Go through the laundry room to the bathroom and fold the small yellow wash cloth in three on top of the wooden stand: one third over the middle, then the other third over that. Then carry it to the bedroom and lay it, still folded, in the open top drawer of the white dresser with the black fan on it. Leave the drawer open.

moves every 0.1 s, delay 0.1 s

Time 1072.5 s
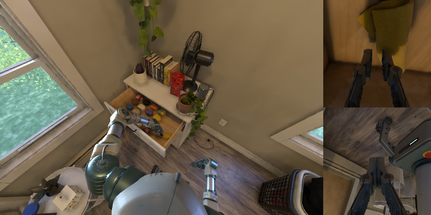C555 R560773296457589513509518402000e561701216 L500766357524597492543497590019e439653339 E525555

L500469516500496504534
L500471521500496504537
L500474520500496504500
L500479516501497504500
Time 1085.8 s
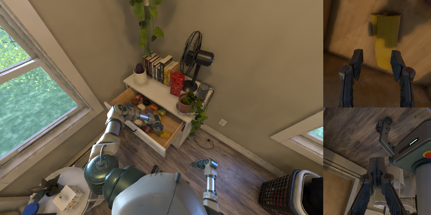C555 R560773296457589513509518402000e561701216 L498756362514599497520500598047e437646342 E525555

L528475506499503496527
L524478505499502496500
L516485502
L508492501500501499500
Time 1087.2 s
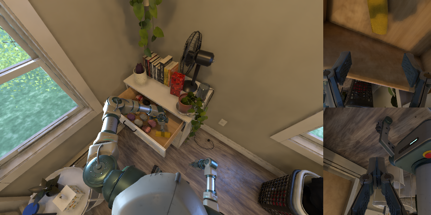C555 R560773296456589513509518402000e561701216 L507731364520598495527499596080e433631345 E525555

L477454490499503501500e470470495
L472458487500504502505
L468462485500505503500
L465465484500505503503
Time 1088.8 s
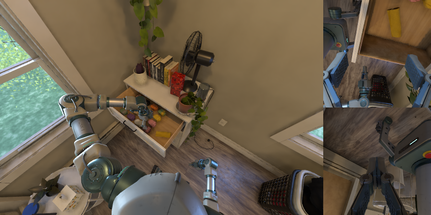C555 R561773296457589513509518402000e561701216 L477692352513599494540500592089e398612331 E525555

hold
hold
hold
hold
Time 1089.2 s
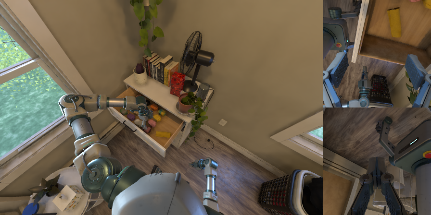C555 R561773296457589513509518402000e561701216 L477692352513599494540500592089e398612331 E525555

hold
hold
hold
hold
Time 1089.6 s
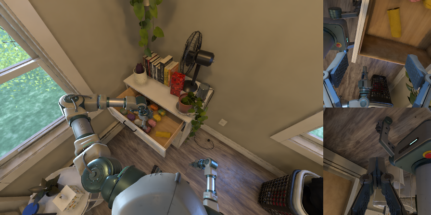C555 R561773296457589513509518402000e561701216 L477692352513599494540500592089e398612331 E525555

done
